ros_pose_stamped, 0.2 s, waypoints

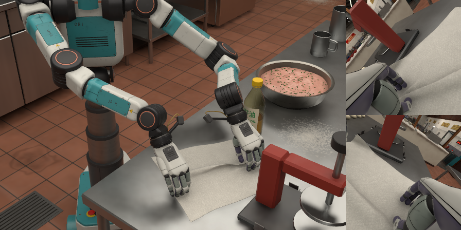R 606 258 16, -5 9 -99, 92 40 -1, 36, tips 16 25 121, 21 75 123, 5 77 122, -12 77 120, -28 79 107. L 526 475 15, -5 9 -99, -91 -41 1, 27, tips 16 -32 119, 20 -73 123, 4 -76 122, -12 -75 120, -28 -77 107. Camera 1591 122 914, -83 9 -55, 11 99 1
right_pose: {position: {x: 0.6060, y: 0.2576, z: 0.0157}, orientation: {x: -0.547, y: -0.836, z: -0.023, w: 0.047}}
right_gripper: {position: 0.0360}
right_thumb: {thumb_x: 0.0158, thumb_y: 0.0250, thumb_z: 0.1208}
right_index: {index_x: 0.0211, index_y: 0.0752, index_z: 0.1228}
right_middle: {middle_x: 0.0045, middle_y: 0.0768, middle_z: 0.1223}
right_ring: {ring_x: -0.0123, ring_y: 0.0772, ring_z: 0.1197}
right_little: {little_x: -0.0279, little_y: 0.0790, little_z: 0.1070}
left_pose: {position: {x: 0.5262, y: 0.4748, z: 0.0148}, orientation: {x: -0.837, y: 0.545, z: 0.045, w: 0.026}}
left_gripper: {position: 0.0272}
left_thumb: {thumb_x: 0.0162, thumb_y: -0.0320, thumb_z: 0.1190}
left_index: {index_x: 0.0205, index_y: -0.0728, index_z: 0.1229}
left_middle: {middle_x: 0.0042, middle_y: -0.0757, middle_z: 0.1219}
left_ring: {ring_x: -0.0123, ring_y: -0.0754, ring_z: 0.1197}
left_little: {little_x: -0.0280, little_y: -0.0773, little_z: 0.1073}

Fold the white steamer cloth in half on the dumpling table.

right_pose: {position: {x: 0.6047, y: 0.2571, z: 0.0119}, orientation: {x: -0.547, y: -0.835, z: -0.017, w: 0.055}}
right_gripper: {position: 0.0315}
right_thumb: {thumb_x: 0.0157, thumb_y: 0.0306, thumb_z: 0.1198}
right_index: {index_x: 0.0211, index_y: 0.0710, index_z: 0.1223}
right_middle: {middle_x: 0.0037, middle_y: 0.0754, middle_z: 0.1220}
right_ring: {ring_x: -0.0123, ring_y: 0.0720, ring_z: 0.1197}
right_little: {little_x: -0.0279, little_y: 0.0739, little_z: 0.1081}
left_pose: {position: {x: 0.5245, y: 0.4748, z: 0.0079}, orientation: {x: -0.837, y: 0.545, z: 0.049, w: 0.022}}
left_gripper: {position: 0.0328}
left_thumb: {thumb_x: 0.0153, thumb_y: -0.0233, thumb_z: 0.1221}
left_index: {index_x: 0.0214, index_y: -0.0724, index_z: 0.1235}
left_middle: {middle_x: 0.0042, middle_y: -0.0729, middle_z: 0.1231}
left_ring: {ring_x: -0.0123, ring_y: -0.0734, ring_z: 0.1197}
left_little: {little_x: -0.0279, little_y: -0.0743, little_z: 0.1077}
